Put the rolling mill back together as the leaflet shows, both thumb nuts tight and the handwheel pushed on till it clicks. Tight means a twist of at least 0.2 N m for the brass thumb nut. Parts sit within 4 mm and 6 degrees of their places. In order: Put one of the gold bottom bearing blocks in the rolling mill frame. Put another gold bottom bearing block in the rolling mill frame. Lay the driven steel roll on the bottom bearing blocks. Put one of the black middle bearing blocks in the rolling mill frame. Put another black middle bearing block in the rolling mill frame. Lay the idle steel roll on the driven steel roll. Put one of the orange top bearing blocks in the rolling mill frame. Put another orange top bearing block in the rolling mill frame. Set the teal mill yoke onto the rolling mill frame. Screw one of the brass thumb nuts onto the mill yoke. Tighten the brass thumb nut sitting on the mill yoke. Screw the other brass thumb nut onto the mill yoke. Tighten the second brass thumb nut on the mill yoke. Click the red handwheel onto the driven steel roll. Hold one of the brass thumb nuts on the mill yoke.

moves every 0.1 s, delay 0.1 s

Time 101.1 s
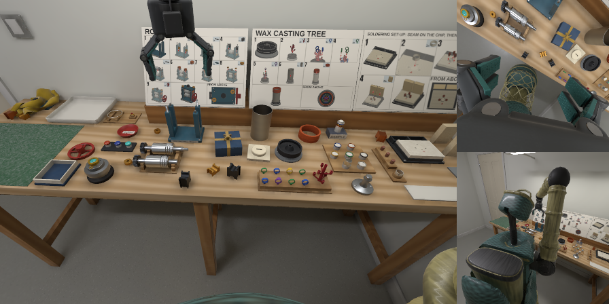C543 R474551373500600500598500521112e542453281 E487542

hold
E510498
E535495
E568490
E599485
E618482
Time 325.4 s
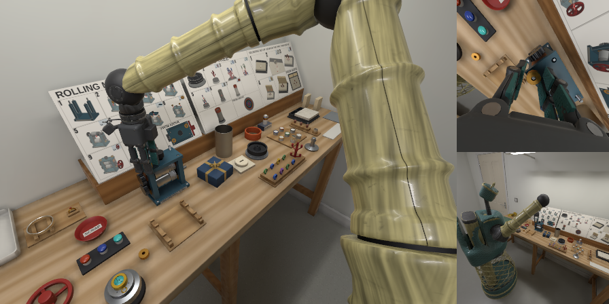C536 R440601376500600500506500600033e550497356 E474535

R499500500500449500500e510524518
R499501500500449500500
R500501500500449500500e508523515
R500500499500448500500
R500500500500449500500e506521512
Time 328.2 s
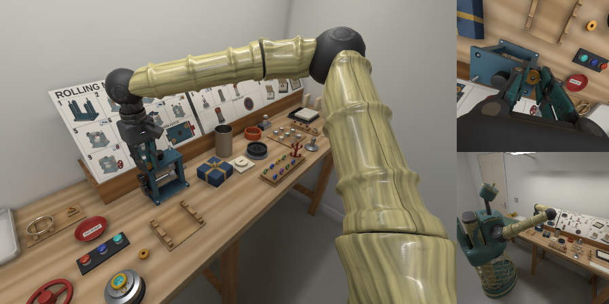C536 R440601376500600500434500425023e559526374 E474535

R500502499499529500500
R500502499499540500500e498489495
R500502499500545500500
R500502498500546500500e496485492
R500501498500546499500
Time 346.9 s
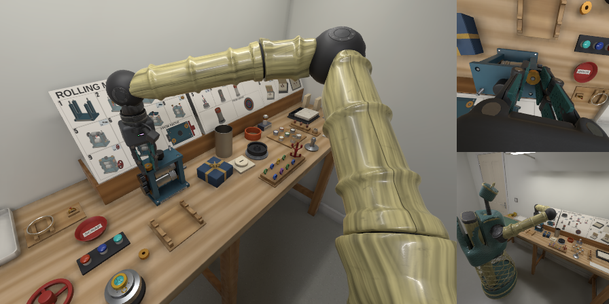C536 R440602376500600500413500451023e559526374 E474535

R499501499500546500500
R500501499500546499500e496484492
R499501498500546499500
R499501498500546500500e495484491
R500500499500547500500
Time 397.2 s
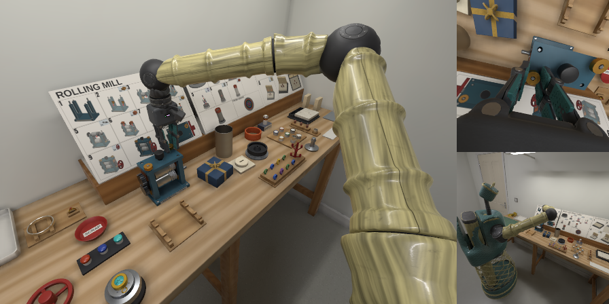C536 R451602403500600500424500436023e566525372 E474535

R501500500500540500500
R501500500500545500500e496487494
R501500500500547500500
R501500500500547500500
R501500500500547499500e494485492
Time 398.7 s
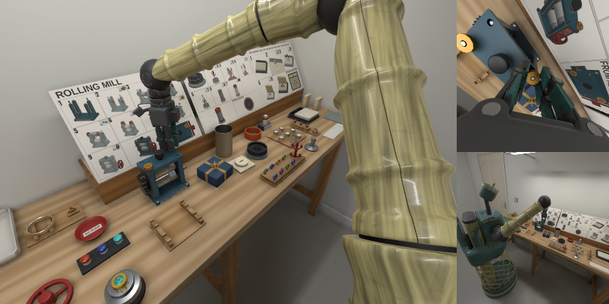C536 R451602404499600500523500597022e552499357 E474535

R501500500500547499500e482481483
R501500500500547499500
R501500500500547499500
R501500500500547499500e477482481
R501500500500546499500
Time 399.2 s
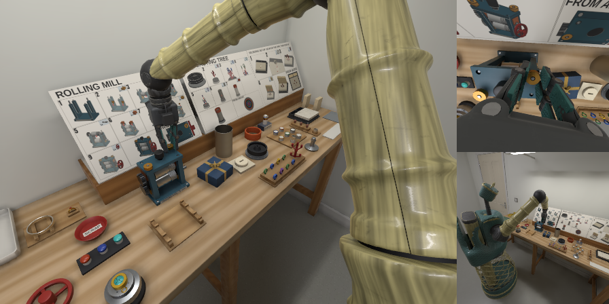C536 R451602404499600500590501544022e542489348 E474535

R501500500500546499500
R501500500500547499500e472485478
R501500500500545499500
R501500500500533499500
R501499500500521499500
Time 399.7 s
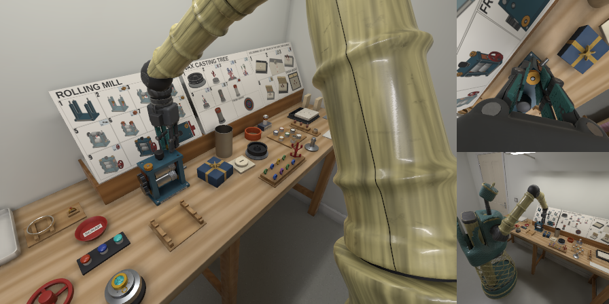C536 R451602404499600500591501459022e529481337 E474535

R501499500500510499500
hold
R501499500500500499500
hold
R501499500500501499500
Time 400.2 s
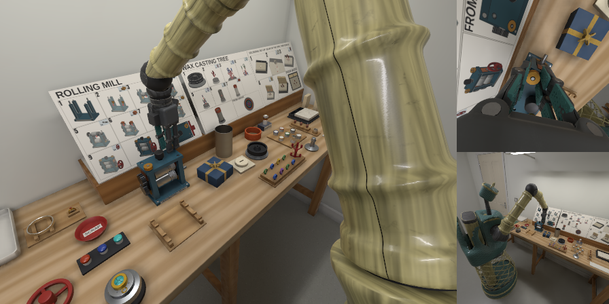C536 R451602403499600500582501442022e525479334 E474535

R501499500500507499500e497500498
R501499500500514499500
R501500500500524499500
R501500500500532499500
R501500500500535499500
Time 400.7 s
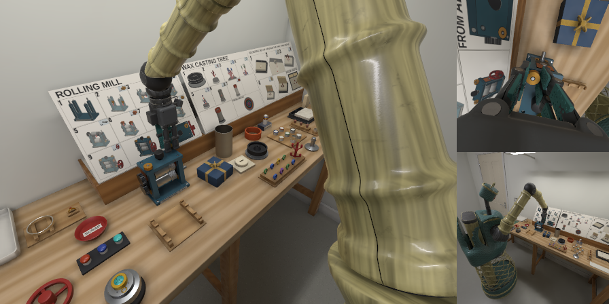C536 R451602404499600500562501421022e521478331 E474535

R501500500500534499500e477496484
R501500500500527499500
R501500500500519499500
R501500500500510499500
hold
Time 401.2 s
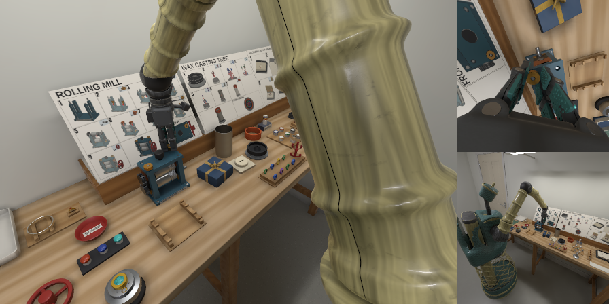C536 R451602403500600500517500401022e511476324 E474535

hold
R501500499500507500500
R501500499500515500500
R501500499500524499500
R501500500500532499500e478501486
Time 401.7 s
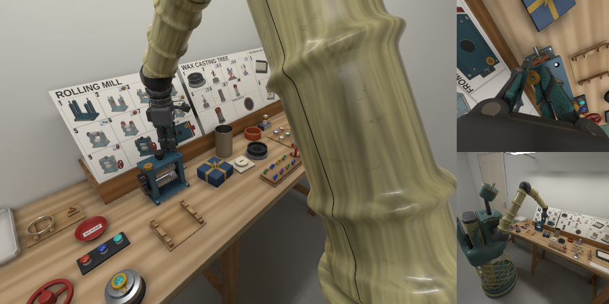C536 R451602403499600500499500400022e508476322 E474535

R501500500500535499500
R501500500500534499500
R501500500500528499500
R501500500500519499500
R501500500500510500500
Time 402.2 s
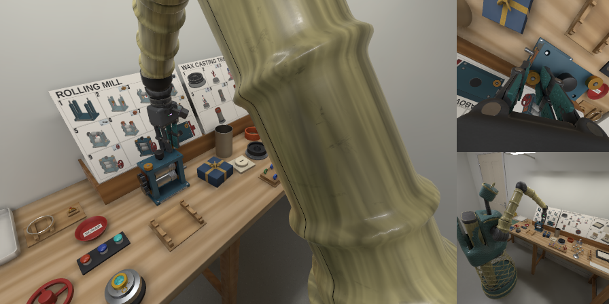C536 R451602403500600500444500417022e496477314 E474535

hold
hold
R501500500500500500514
R501500500500500500511
hold
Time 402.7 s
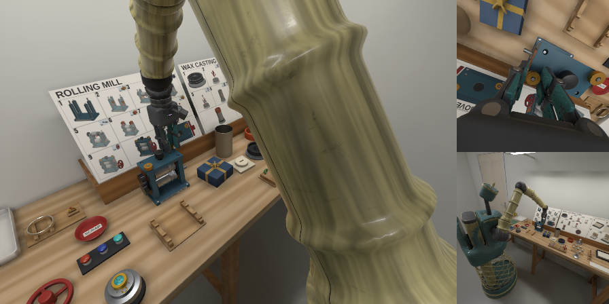C536 R451602403500600500440500420034e493477313 E474535

hold
R500500500500498499500
R499500499500493499500
R499500499500485500500
R500500500500469500500e525496516
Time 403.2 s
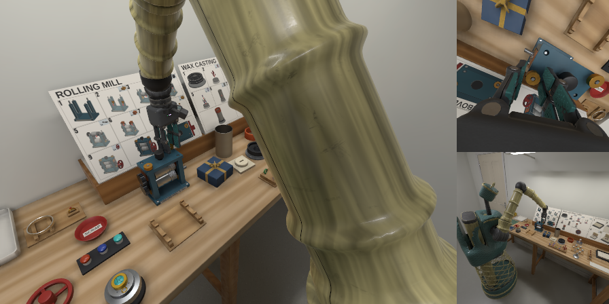C536 R451602403500600500446500416033e494477313 E474535

R500500500500455500500
R500500500500449500500
R499500499499449500500
R499499500499449500500e539504527
R501499501500449501500
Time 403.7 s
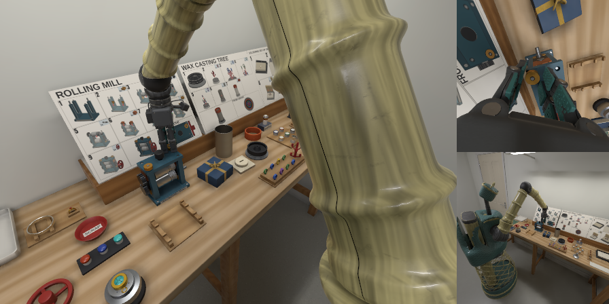C536 R451602403501600500530500405033e510477324 E474535

R501500501500449501500
R500500499500449500500e533510525
R499500499500449500500
R500499500500449500500
R501500500500449500500e531516525
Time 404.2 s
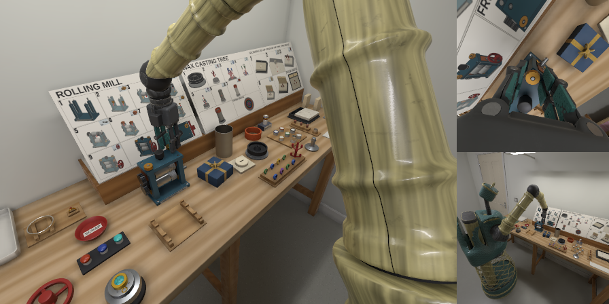C536 R451602404500600500596500473033e529481337 E474535

R500500500500452500500
R500500500500464500500
R500500499500478500500
R499500499500490500500
R499500499
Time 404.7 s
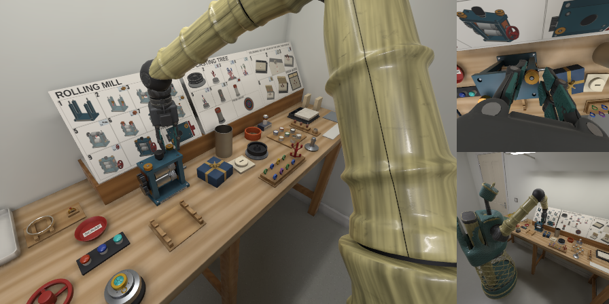C536 R451602404500600500592500539033e541488347 E474535

hold
R500500500500501500481
hold
hold
R501500500
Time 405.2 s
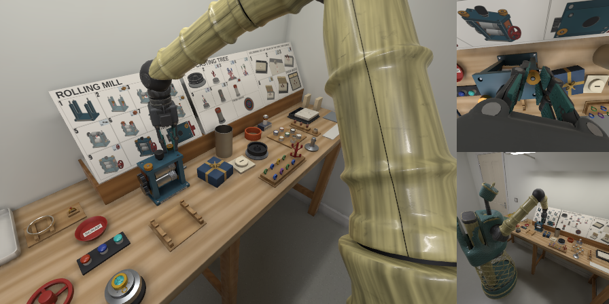C536 R451602404500600500592500539022e541488347 E474535

hold
hold
R501500500500507500490e499500499
R501500500500515500500
R501500500500524500500
R501500500500531500500
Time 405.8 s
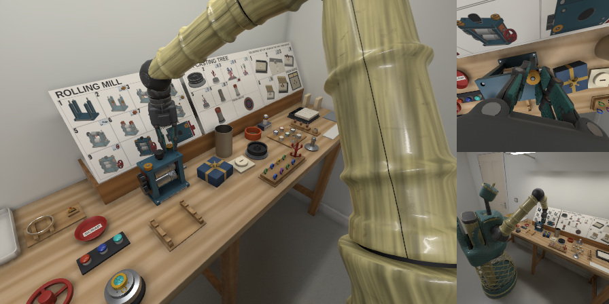C536 R451602404500600500597500525022e540487346 E474535

R501500500500534499500e482489486
R501499500500535499500
R501499500500535500500
R501499500500535499500
R501499500500535499500e478492483
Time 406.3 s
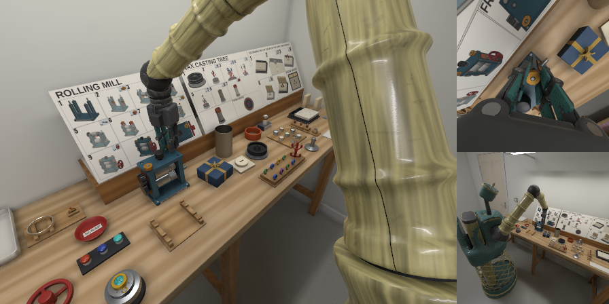C536 R451602404499600500592501462022e531481339 E474535

R501499500500535499500
R501500500500536500500
R501500500500536500500
R501500500500536499500e475494482
R501499500500535499500
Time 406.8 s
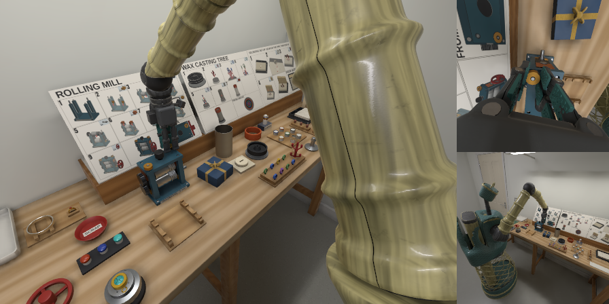C536 R451602404499600499551500414023e519478330 E474535

R501499500501529499500
R501499500501521499500
R501499500500513499500
hold
hold
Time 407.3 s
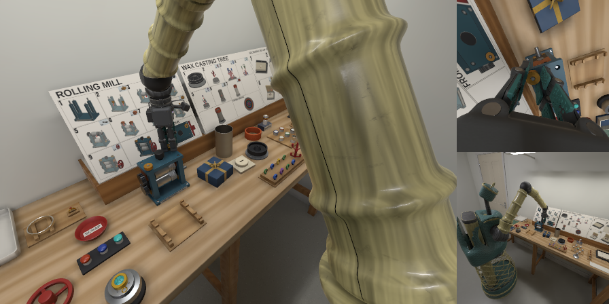C536 R451602403500600500514500401023e509476323 E474535

R501499500500505500500e500500500
R501499500500511500500e496499497
R501499500500514500500
R501499500500514500500
R501499500501509499500
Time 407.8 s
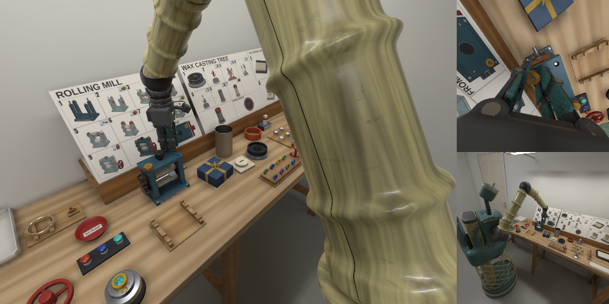C536 R451602403499600499498499400022e507476322 E474535

hold
R501499500500501500500
hold
hold
R501497501
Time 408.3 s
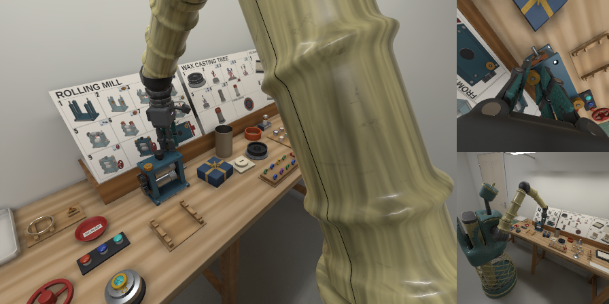C536 R451602403500600500493500400022e505476321 E474535

R501496501
R501494501
R501493500
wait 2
R501493500500500500515
R501493500500500500511
R501493500
hold
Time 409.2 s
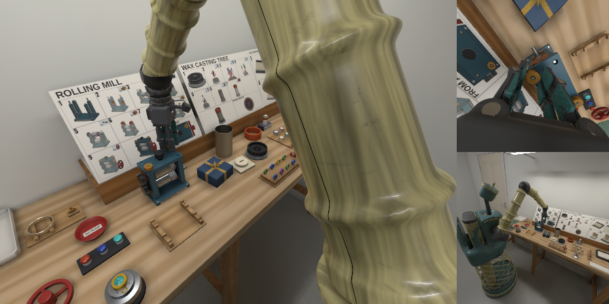C536 R451601404500600500493500400033e506476320 E474535

R498500500
R499497500
R500492499501498499500
R500488499503494499500
R499489499503493499500
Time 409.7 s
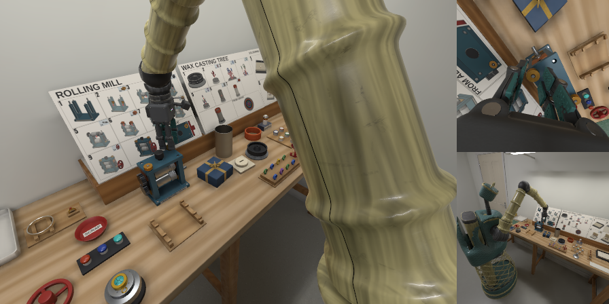C536 R451599404500600500494500400033e506475319 E474535

R500494500
hold
R501500500
hold
R500499499501499500505
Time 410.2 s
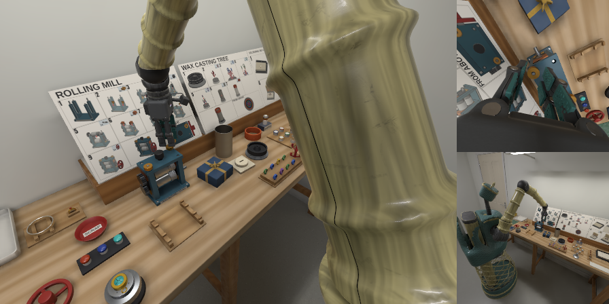C536 R451596403501600503500503400033e506474317 E474535

R499499499501498500500
R498497496502495499500
R496493493504491498500e502494490
R495490489506487498500
R494489487506485498500
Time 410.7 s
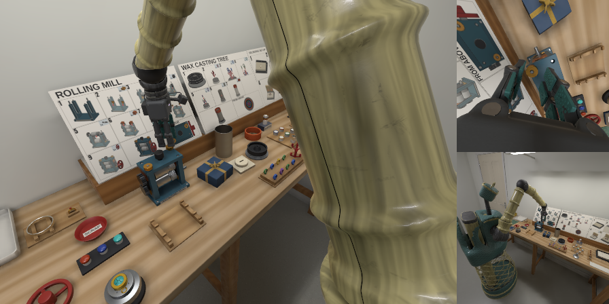C536 R450594402502600506508506401038e507472314 E474535

R493490485506484498506
R492491483507484498500
R490494480507484498500
R488496477507484497500
R487498475506484497500
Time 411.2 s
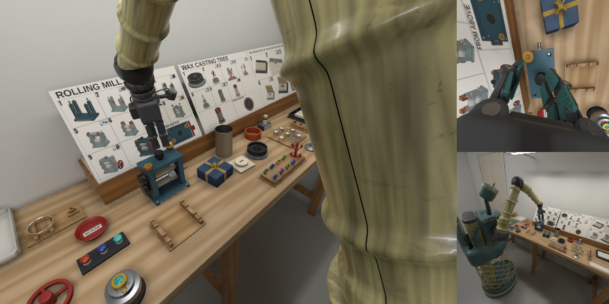C536 R446590393502598520538518409044e507466303 E474535

R487499474506484498500
R488498474507484498500e501493478
R489498474507484498500e501493477
R488498474506483498500
R487499474506484498500
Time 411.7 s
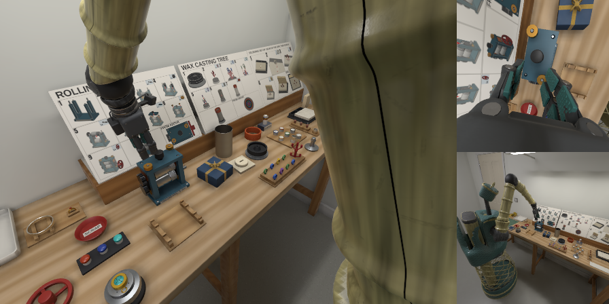C536 R439589379498594533565526428044e505462289 E474535

R487499475507484498500e501495480
R487499474507484497500e506495486
R490499479504487498500e510496495
Re514497509
R499500499500499500500e517498521
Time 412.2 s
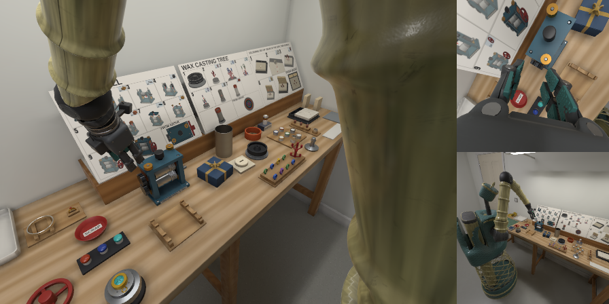C536 R433588366492590542583530454044e507460280 E474535

Re519500525
Re519501525
Re519502526
Re520503528
Re520504529
